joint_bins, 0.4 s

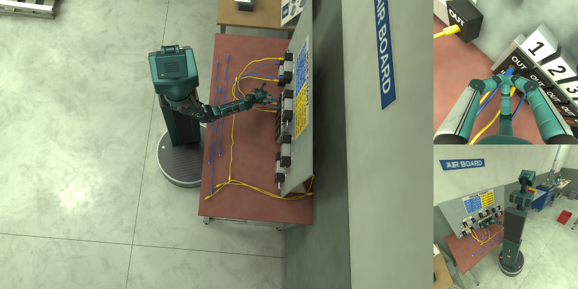R joints -98 17 70 48 -40 52, -28 582 115, 8 83 -55, 100 -4 8, 0, tips 0 -9 154, 5 3 153, -9 5 154. Torso joints 801. Base. Camera 805 -21 2122, -29 9 -95, 22 98 3

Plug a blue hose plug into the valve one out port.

127 127 130 127 127 130 0 128 128 128 128 128 128 128 128 128 128 128 128 128
